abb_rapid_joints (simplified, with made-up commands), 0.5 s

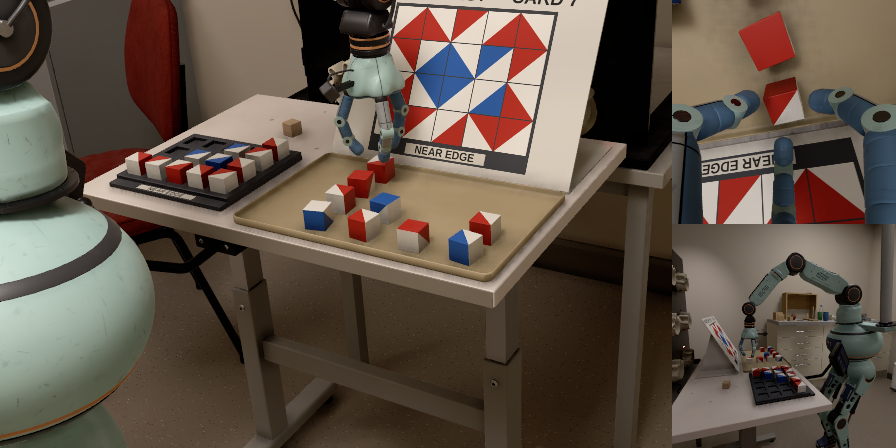R joints 7 53 81 2 39 -56, 562 -77 781, 0 0 -100, 68 73 0, 45, tips 0 -30 147, 27 15 147, -26 15 147. Torso joints 281. Base. Camera -538 -780 1312, 72 52 -45, 55 -83 -9
MoveAbsJ [7.4,53.0,80.7,1.7,38.7,-55.9], v10, fine, tool0;
g_MoveTo 45.1;
Set_thumb [0.0,-30.3,146.9];
Set_index [27.0,15.1,147.1];
Set_middle [-26.5,14.8,146.7];
Set_torso [280.9];
Set_base [0.0,0.0,0.0];

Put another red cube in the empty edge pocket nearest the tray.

MoveAbsJ [7.6,53.8,80.2,1.5,38.3,-56.1], v10, fine, tool0;
g_MoveTo 44.7;
Set_thumb [0.0,-30.1,146.8];
Set_index [27.1,15.2,147.1];
Set_middle [-26.7,14.4,146.7];
Set_base [-0.2,0.1,0.0];
